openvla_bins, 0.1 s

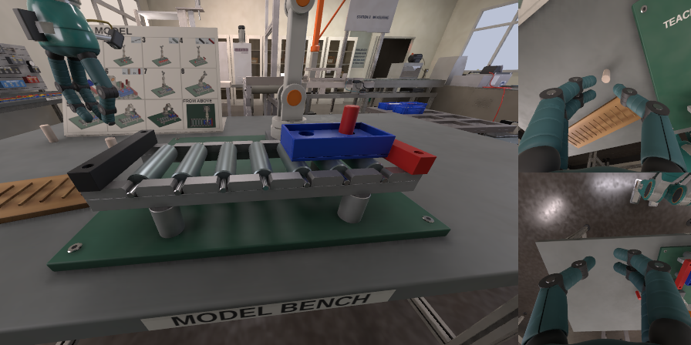R 409 -90 50, 0 87 50, -99 5 -9, 26, tips 0 -22 146, 12 21 147, -12 21 146. L -288 -106 312, -5 85 52, 91 25 -32, 24, tips 0 21 146, 12 -20 147, -12 -20 146. Base. Head 3 30. Camera 138, 0 -87 -50

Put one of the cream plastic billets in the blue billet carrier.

128 128 128 128 128 128 52 128 128 128 128 128 128 128 128 128 128 137 133 128 128 128 48 128 128 128 128 128 128 128 128 128 128 128 128 128 128
